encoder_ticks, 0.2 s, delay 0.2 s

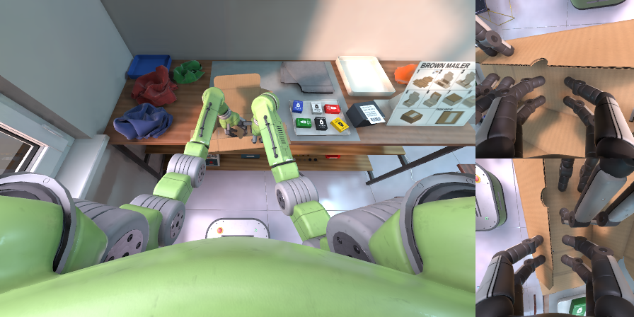R joints -14 -10 65 51 37 -116 48, 549 -90 56, 20 1 -98, 98 6 20, 28, tips 19 -25 146, 18 19 145, -18 18 145, -18 -24 146. L joints -11 18 33 46 60 -111 -40, 586 -8 26, 1 -42 -91, -1 91 -42, 29, tips 18 22 146, 18 -23 147, -18 -23 147, -18 23 147. Torso joints 701. Base. Head 0 64. Camera 92 0 726, 44 0 -90, 0 -100 0
1890,1930,2788,2631,2465,731,2598,28,19,-25,146,18,19,145,-18,18,145,-18,-24,146,1918,2255,2428,2569,2733,780,1594,29,18,22,146,18,-23,147,-18,-23,147,-18,23,147,701,0,0,2048,2049,2776

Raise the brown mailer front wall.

1892,1953,2766,2616,2454,751,2587,23,19,-20,145,18,19,146,-18,18,146,-18,-20,146,1919,2253,2416,2568,2728,797,1581,40,18,33,149,18,-23,147,-18,-23,147,-18,26,148,700,0,0,2048,2048,2776
